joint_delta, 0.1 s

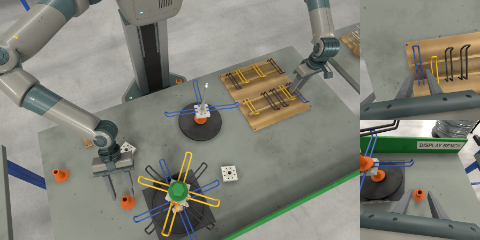R joints 97 49 -121 96 -125 50 -102, 749 -383 80, 53 -11 -84, -21 -98 0, 52. L joints 79 65 -96 86 -94 74 22, 592 524 39, 0 0 -100, 0 -100 0, 38. Torso joints 723. Base. Camera 975 -267 944, -43 20 -88, 40 92 1

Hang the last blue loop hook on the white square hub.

L485495498494495483500500 B500500500
